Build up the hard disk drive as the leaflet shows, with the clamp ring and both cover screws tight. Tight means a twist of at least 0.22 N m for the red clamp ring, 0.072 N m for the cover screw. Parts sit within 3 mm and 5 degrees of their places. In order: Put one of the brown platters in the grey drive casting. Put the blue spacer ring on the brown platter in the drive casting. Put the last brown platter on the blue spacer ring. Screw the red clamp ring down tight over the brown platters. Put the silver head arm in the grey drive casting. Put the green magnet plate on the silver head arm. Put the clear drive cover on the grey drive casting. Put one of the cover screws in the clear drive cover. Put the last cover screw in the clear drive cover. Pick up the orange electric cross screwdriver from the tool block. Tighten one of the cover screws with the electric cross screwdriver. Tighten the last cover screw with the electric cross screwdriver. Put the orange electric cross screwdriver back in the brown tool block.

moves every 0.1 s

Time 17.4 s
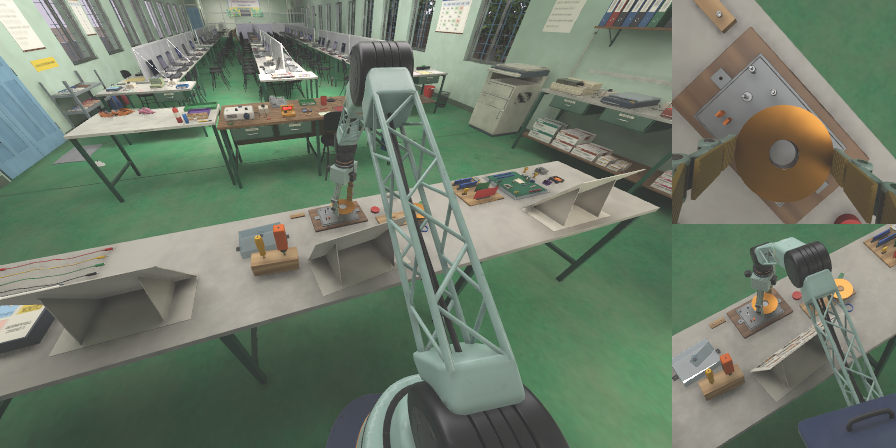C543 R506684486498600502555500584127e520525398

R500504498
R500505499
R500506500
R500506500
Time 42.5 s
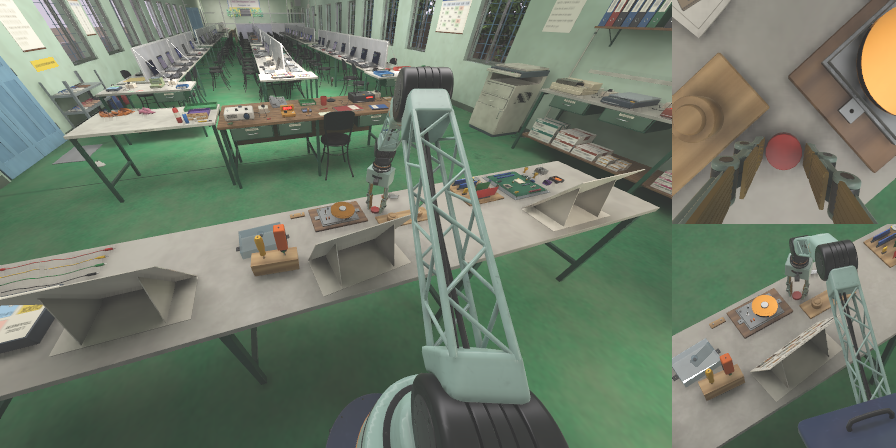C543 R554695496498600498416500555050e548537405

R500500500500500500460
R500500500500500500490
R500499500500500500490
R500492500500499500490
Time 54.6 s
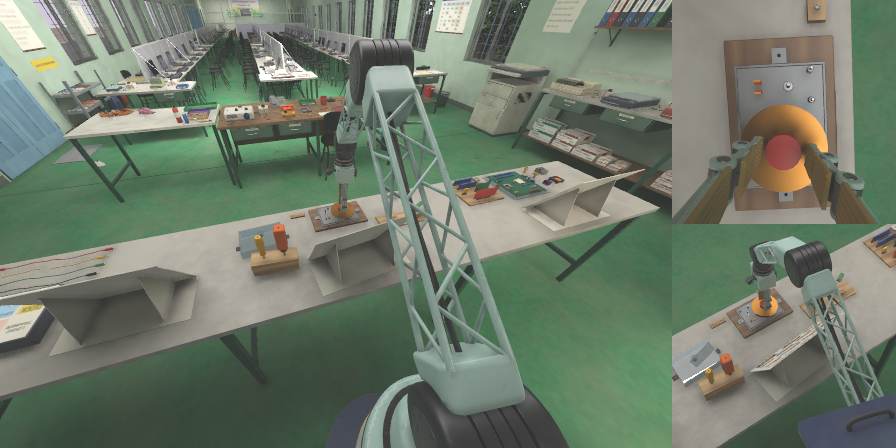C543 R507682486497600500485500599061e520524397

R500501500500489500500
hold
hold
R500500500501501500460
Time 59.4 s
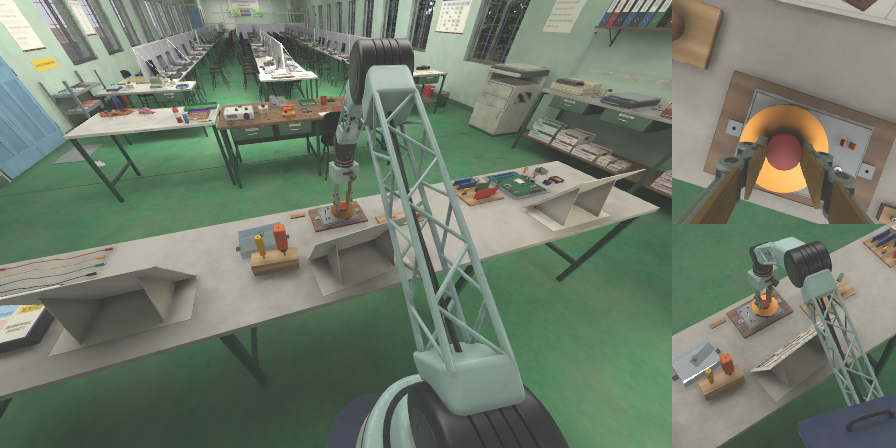C543 R507683488501600498411500454054e520524397

hold
hold
R500501500500498500500
R500500500500491500500
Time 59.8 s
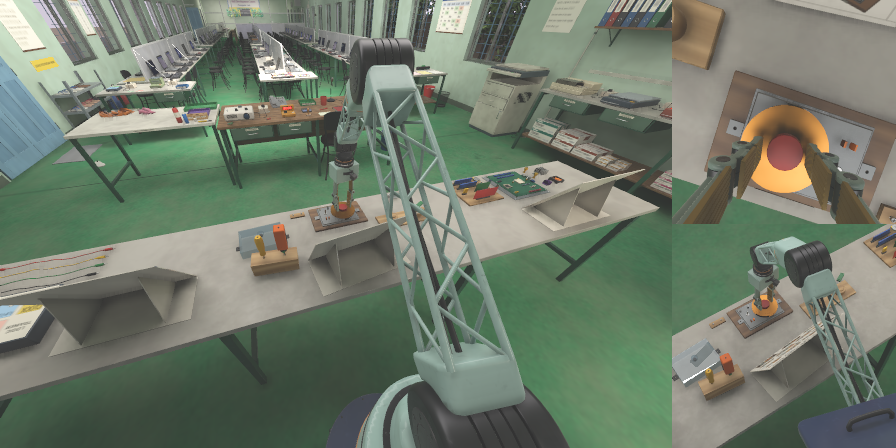C543 R507683488501600498412500452062e520524397

R500500500500482500500
R500500500500471500500
R500500500500463500500
R500500500500459500500
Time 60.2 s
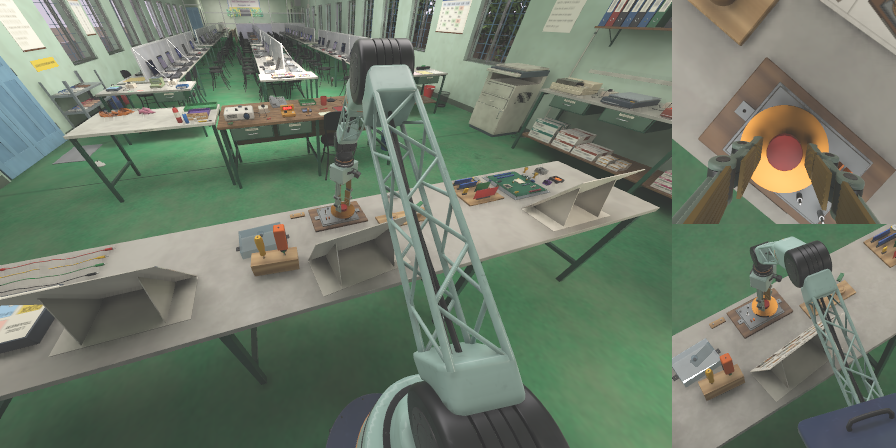C543 R507683488502600499442500419062e520524397

R500500500500459500500
R500500500500459500500
R500501500500458500500
R500500500500458500500
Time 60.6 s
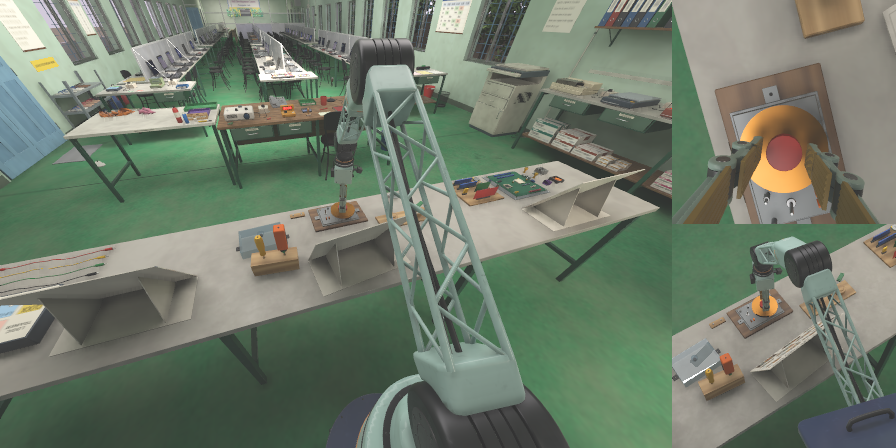C543 R506683488502600500499500400062e520524397

R500500501500458500500
R500500501500459500500
R500500500500459500500
R500500499500459500500
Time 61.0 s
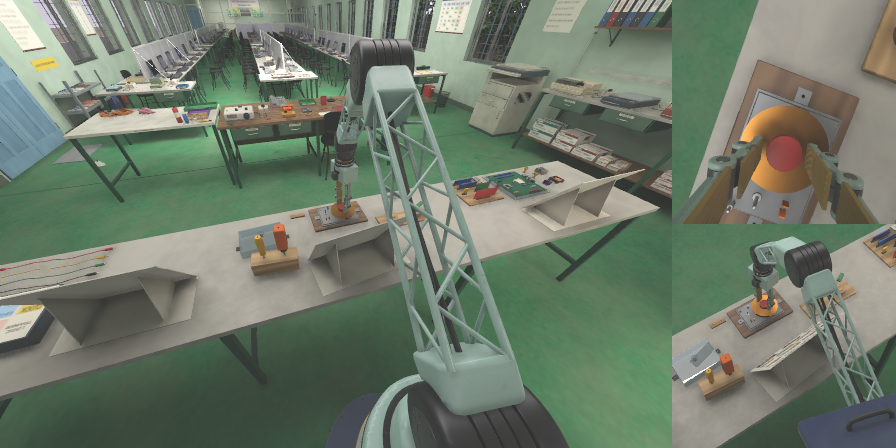C543 R506683488502600501556500417062e520524397

R500500500500458500500
R500500500500458500500
R500500500500459499500
R500500500500459500500
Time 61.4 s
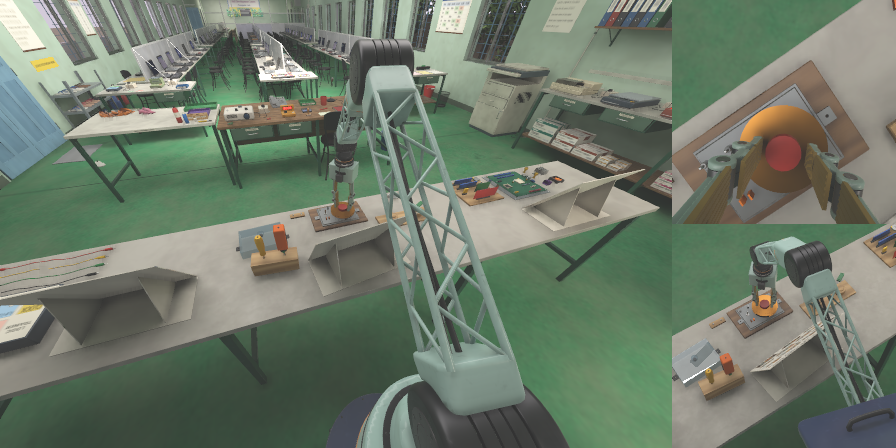C543 R505683487501600502594500465062e520524397

R499500500500458500500
R500500500500458500500
R500499500500459500500
R500500500500459500500
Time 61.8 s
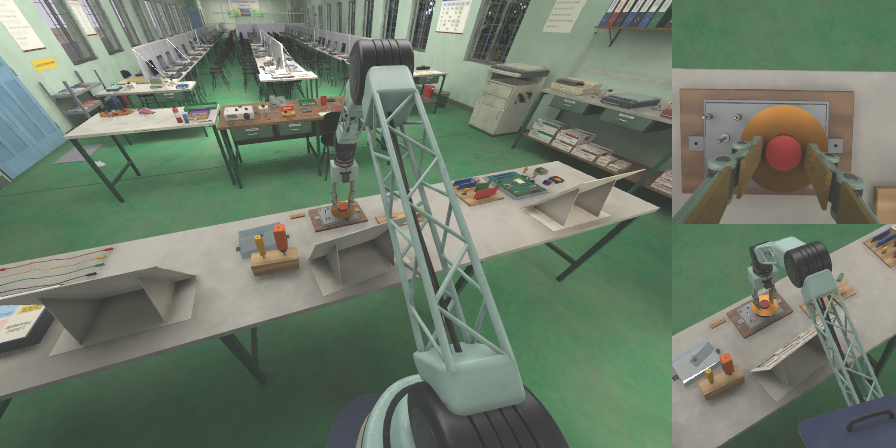C543 R506683487500600502597500525062e520524397

R500500500500459500500
R500500500500459500500
R500500500500458500500
R500500500500458500500
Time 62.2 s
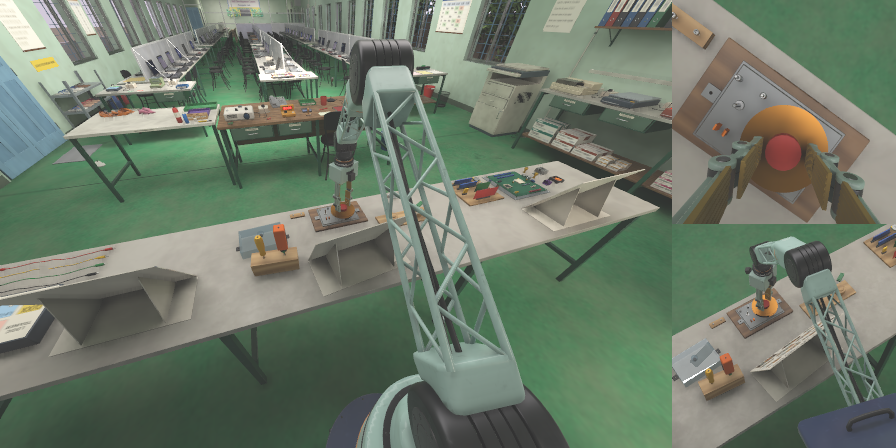C543 R506683486498600502565500576062e520524397

R500499500500459500500
R500500500500459500500
R500501500500459500500
R500500500500458500500
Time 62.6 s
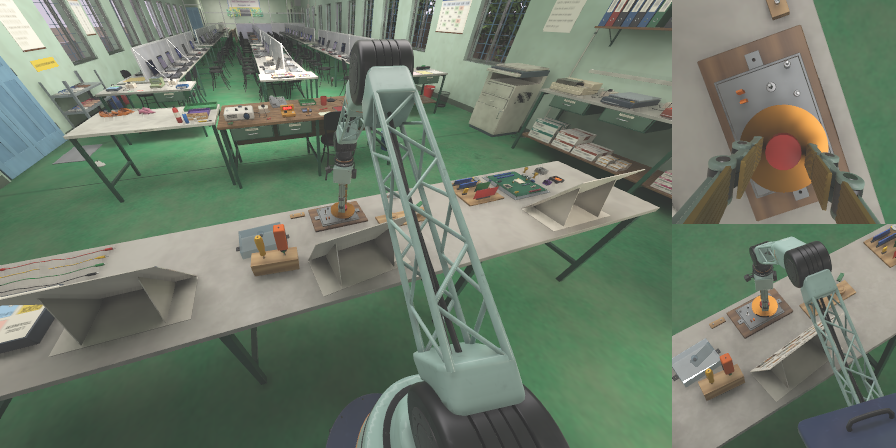C543 R507683486498600500510500600062e520524397

R500499500500464500500
R500500500500473500500
R500500500500485500500
R500500500500494500500
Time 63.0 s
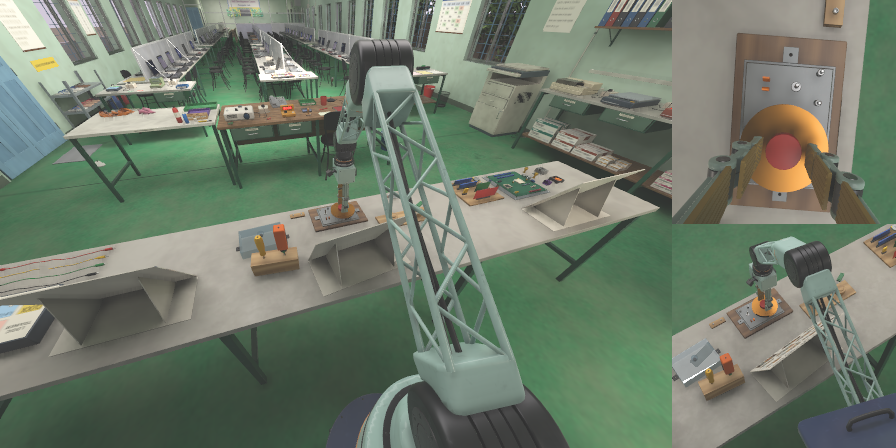C543 R507683486498600499476500597062e520524397

hold
hold
R500501500500500500460
R500500500500500500460
R500500500500500500460
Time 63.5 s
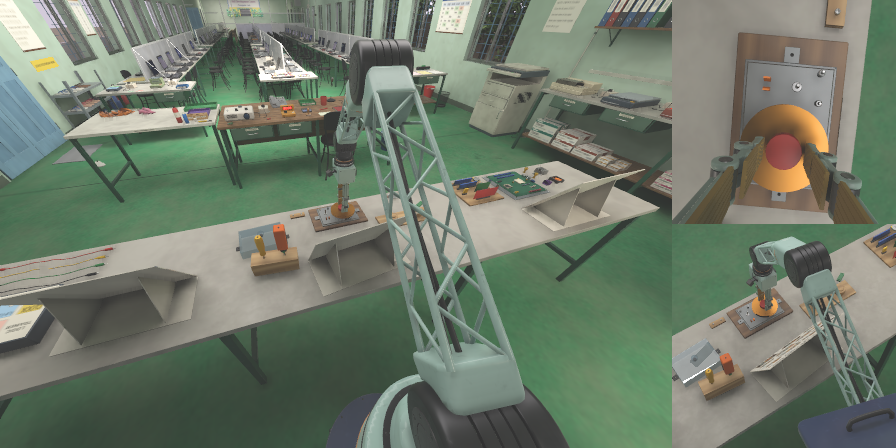C543 R507683486498600499475500597051e520524397

R500500500500501500460
R500500500500501500490
R500500500500505500490
R500500500500512500490
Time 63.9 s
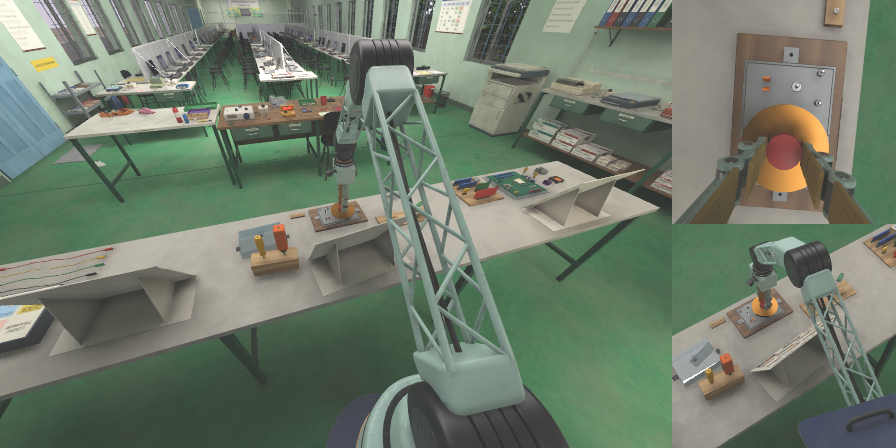C543 R507683486498600500478500598049e520524397

R500500500500523500500
R499500500500534500500
R499500500500540500500
R500500501500541500500
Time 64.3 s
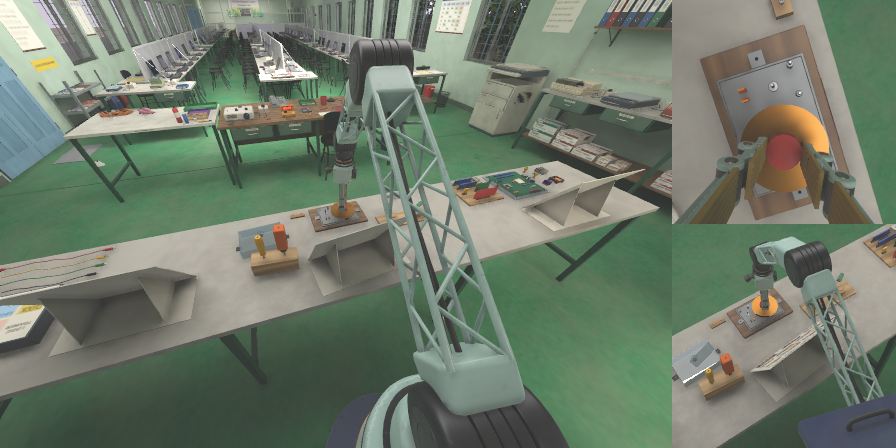C543 R506683486498600501522500597049e520524397

R500500501500541500500
R500500501501542500500
R499500501501542500500
R499500501501542500500
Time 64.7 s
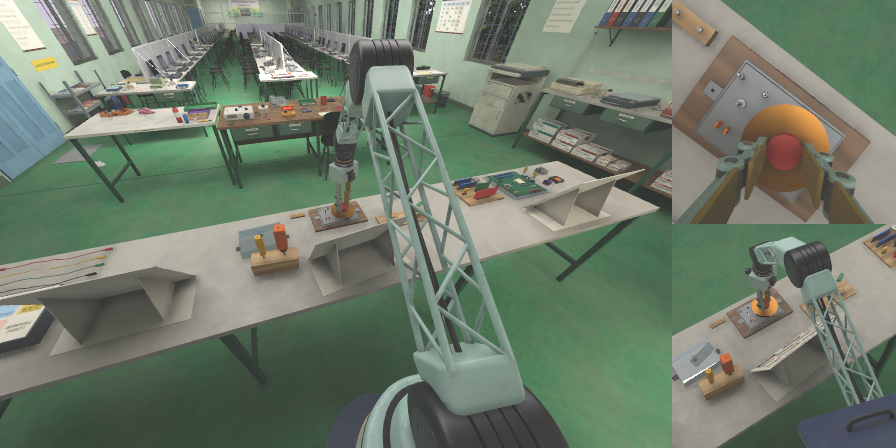C543 R506683486499600502574500567049e520524397

R500500501500541500500
R500500501500541500500
R500500501501542500500
R500500501501542500500
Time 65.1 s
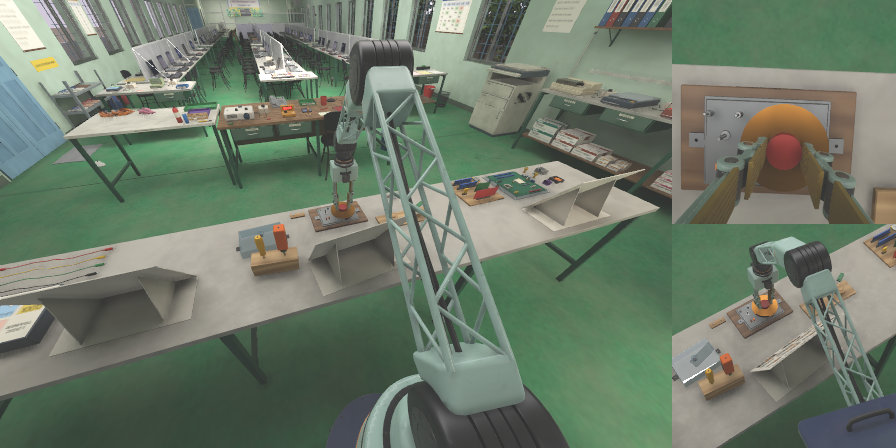C543 R505683486500600502599500512049e520524397

R500500501500541500500
R500500501500541500500
R500500501500542500500
R500500501501542499500
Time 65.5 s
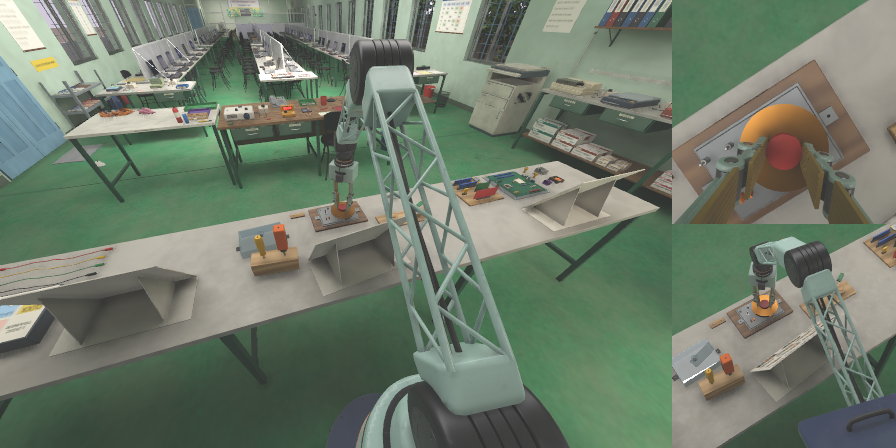C543 R505683487501600502588500453049e520524397

R500501501500541500500
R500501501500541500500
R501501501500542500500
R501501501500542500500
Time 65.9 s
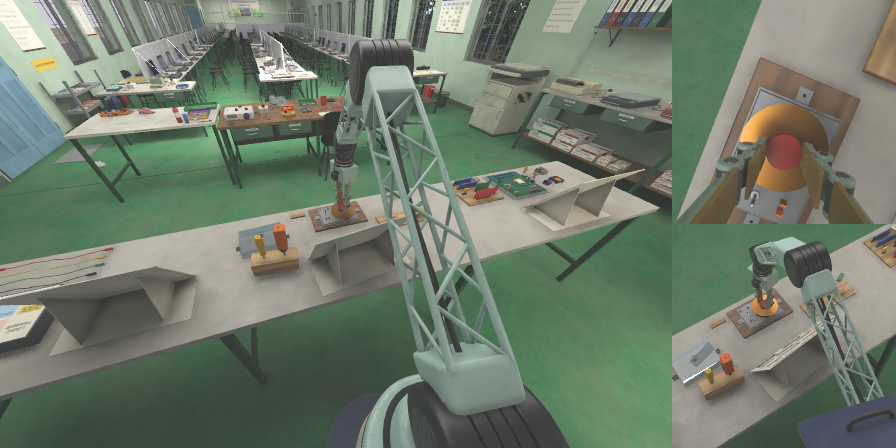C543 R505683488502600501546500411049e520524397

R501501501500542500500
R501501501500541500500
R501501501500541500500
R501501501500541499500
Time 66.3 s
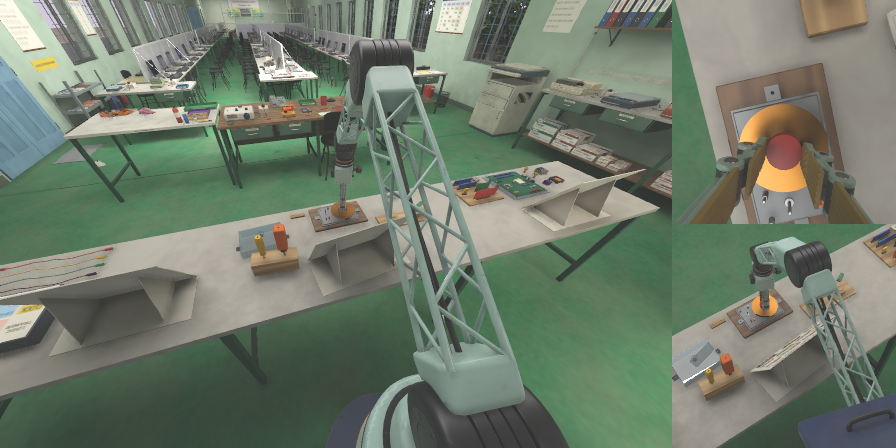C543 R506683488502600499486499401049e520524397

R501501501500542499500
R501500501500542500500
R501501500501542501500
R501501500501539500500
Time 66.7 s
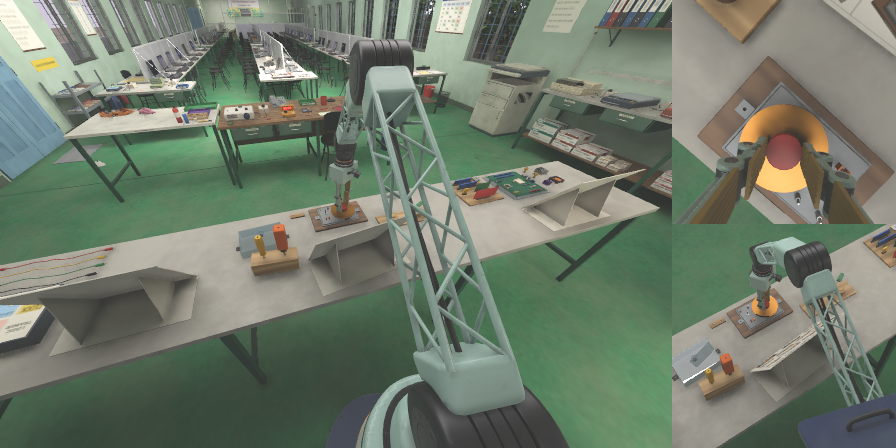C543 R507683488501600498432499427049e520524397

R501500500500531499500
R501500500499522499500
R501500500500511500500
hold
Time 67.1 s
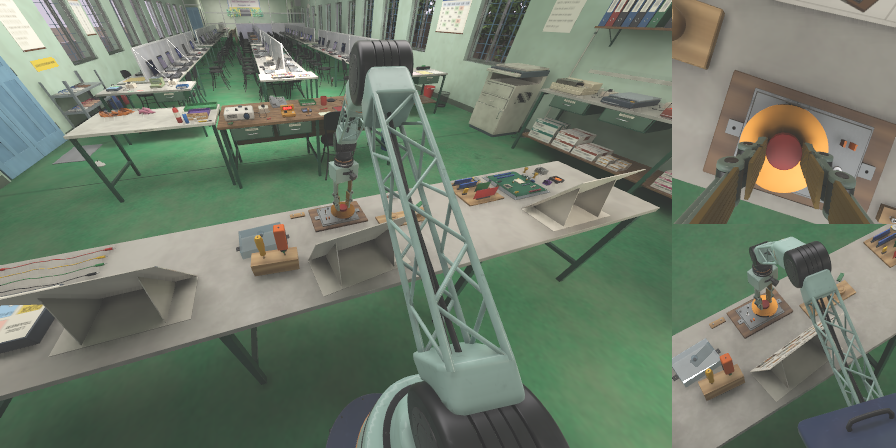C543 R507683488501600497411500454049e520524397

hold
R501500500500500500515
R501500500500500500512
hold
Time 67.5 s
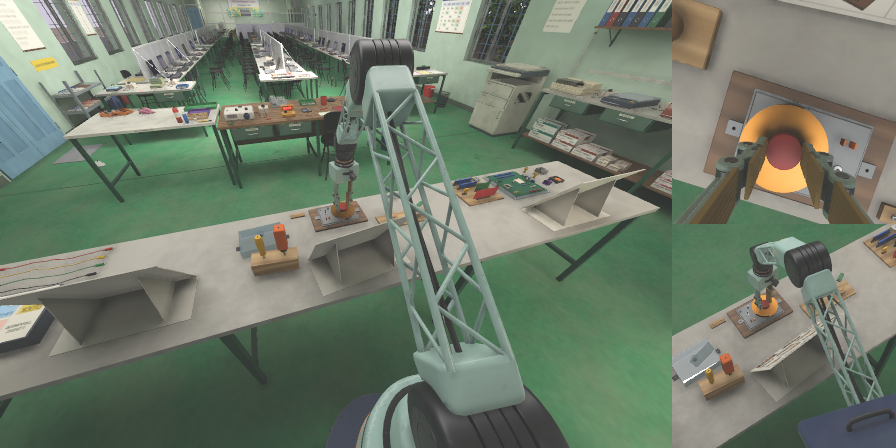C543 R507683488501600498411500455053e520524397

hold
R500500500500498500500
R500500500500491500500
R500500500500482500500
